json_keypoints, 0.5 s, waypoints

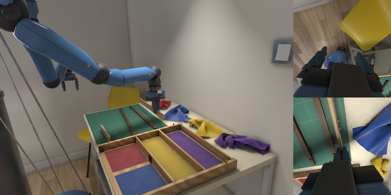R 651 -71 863, 0 0 -100, 100 0 0, 7. L 245 639 905, 0 1 -100, 92 -39 -1, 94. Base. Camera 195 -1021 1286, 37 88 -31, 91 -41 -7
{"right": {"points": [650.8, -70.7, 983.0, 637.3, -70.9, 863.0, 664.5, -71.0, 863.0]}, "left": {"points": [245.6, 638.2, 1024.6, 297.8, 617.0, 904.4, 192.7, 661.2, 904.9]}, "base": [0.0, 0.0, 0.000]}

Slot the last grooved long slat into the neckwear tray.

{"right": {"points": [538.2, -228.5, 1001.0, 528.4, -228.3, 881.0, 548.5, -228.4, 881.1]}, "left": {"points": [245.4, 638.0, 1024.9, 297.7, 616.9, 904.6, 192.6, 661.1, 905.2]}, "base": [0.1, 0.1, 0.000]}
